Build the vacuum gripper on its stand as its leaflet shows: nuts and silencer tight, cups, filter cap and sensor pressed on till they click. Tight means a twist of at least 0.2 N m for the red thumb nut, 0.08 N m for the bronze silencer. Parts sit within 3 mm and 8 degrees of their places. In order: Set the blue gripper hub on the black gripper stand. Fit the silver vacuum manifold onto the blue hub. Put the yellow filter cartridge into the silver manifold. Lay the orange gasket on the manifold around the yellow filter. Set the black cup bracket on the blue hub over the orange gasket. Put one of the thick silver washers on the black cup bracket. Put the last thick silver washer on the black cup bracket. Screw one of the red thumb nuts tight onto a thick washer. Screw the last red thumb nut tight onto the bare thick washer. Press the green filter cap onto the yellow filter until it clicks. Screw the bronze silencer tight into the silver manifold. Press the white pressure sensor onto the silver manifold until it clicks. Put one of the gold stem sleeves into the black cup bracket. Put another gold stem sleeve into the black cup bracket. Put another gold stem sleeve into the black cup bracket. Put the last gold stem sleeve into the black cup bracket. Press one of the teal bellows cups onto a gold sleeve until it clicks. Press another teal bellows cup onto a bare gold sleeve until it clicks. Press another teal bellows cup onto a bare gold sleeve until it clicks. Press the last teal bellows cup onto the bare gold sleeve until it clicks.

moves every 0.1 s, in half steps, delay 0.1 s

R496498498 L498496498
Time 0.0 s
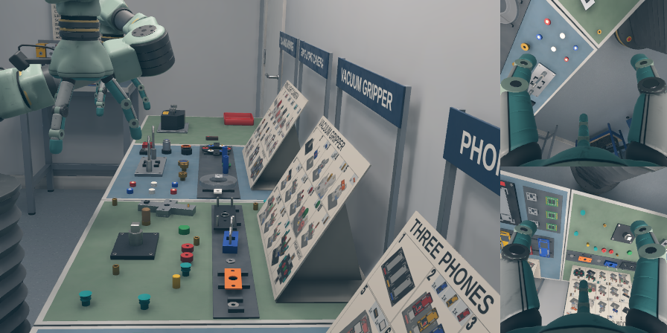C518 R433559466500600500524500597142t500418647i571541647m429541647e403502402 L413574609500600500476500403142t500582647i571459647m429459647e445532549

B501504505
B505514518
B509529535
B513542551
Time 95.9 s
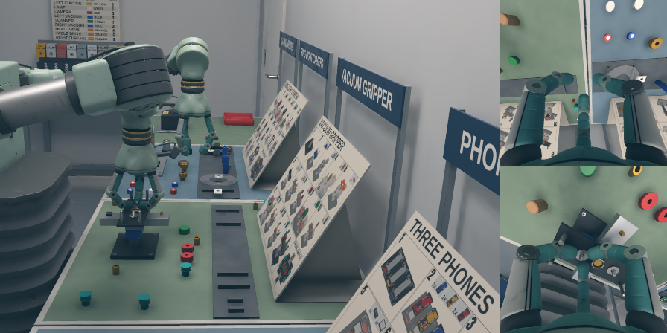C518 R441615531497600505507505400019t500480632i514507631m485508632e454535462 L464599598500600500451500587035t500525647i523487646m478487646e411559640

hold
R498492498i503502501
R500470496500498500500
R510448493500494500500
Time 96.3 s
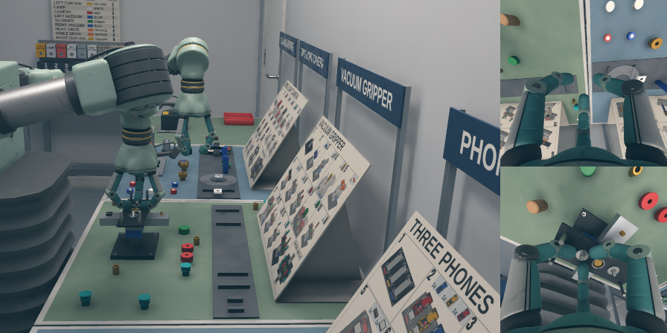C518 R441613531497600504507505400023t500479632i518510632m484509632e454534462 L464599598500600500451500587035t500525647i523487646m478487646e411559640

R537430482498486498500i501501501m498502501
R568432468498476496500
R599450452496466494500
R617478443496460494500
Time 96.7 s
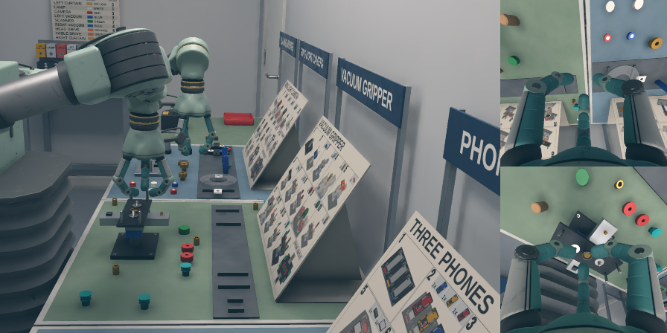C518 R449604527498600503517503401025t500479632i518510632m482510632e452528457 L464599598500600500451500587035t500525647i523487646m478487646e411559640

R623506443496458496500
R611526447496462496500
R578542461496472496500
R545546475498482496500
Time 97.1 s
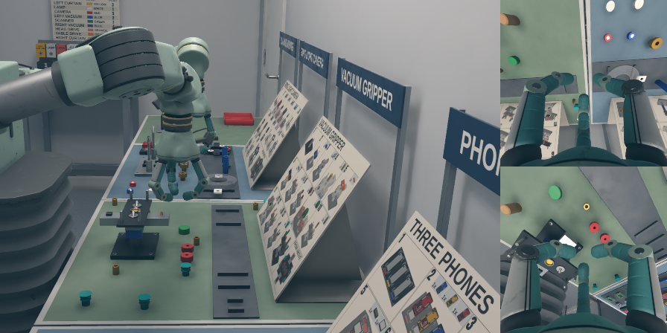C518 R467607519499600501537501407026t500479632i518510632m482510633e453529452 L465599598500600500451500587035t500525647i523487646m478487646e411559640

R517534489
R506518494
hold
R498500498
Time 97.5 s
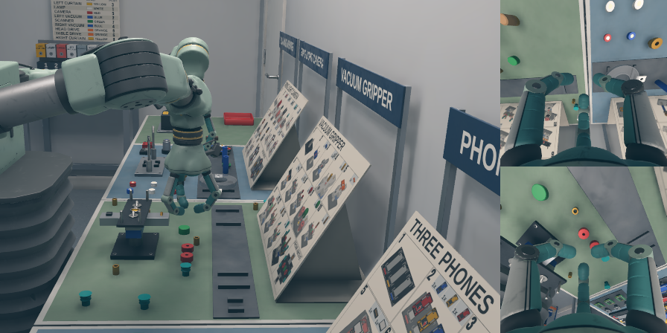C518 R470611518500600500540500408026t500479632i518510632m482510633e454532452 L464599598500600500451500587035t500525647i523487646m478487646e411559640

R498498498500500500500
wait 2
Rt500500501
Rt500496504i503502504m496502504
Rt500481513i516510513m483510513
Rt500459516i536521516m464521516
